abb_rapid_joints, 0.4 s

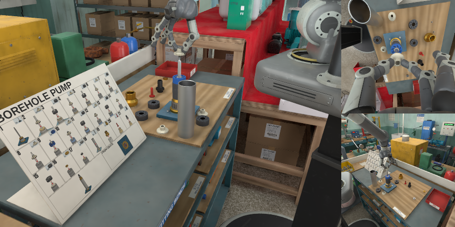R joints -35 10 -18 120 -11 55 -12, 482 144 294, 6 2 -100, 97 22 6, 15, tips 0 -22 175, 30 97 175, 0 16 178, -30 97 175. Torso joints 880. Base. Camera -238 860 546, 65 -60 -47, -68 -73 0
MoveAbsJ [-35.4,9.9,-17.8,120.3,-10.7,54.9,-11.7], vmax, fine, tool0;
g_MoveTo 14.8;
Set_thumb [0.0,-21.6,175.5];
Set_index [30.3,96.7,175.1];
Set_middle [0.0,16.5,177.9];
Set_ring [-30.3,96.9,174.9];
Set_torso [880.2];
Set_base [0.0,0.0,0.0];

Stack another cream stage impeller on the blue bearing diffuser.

MoveAbsJ [-34.7,12.5,-17.1,122.8,-7.4,48.0,-10.8], vmax, fine, tool0;
g_MoveTo 0.4;
Set_thumb [0.0,-15.8,173.8];
Set_index [30.3,96.8,175.0];
Set_middle [0.0,9.2,175.6];
Set_ring [-30.3,97.0,174.8];
Set_base [0.1,0.0,0.0];
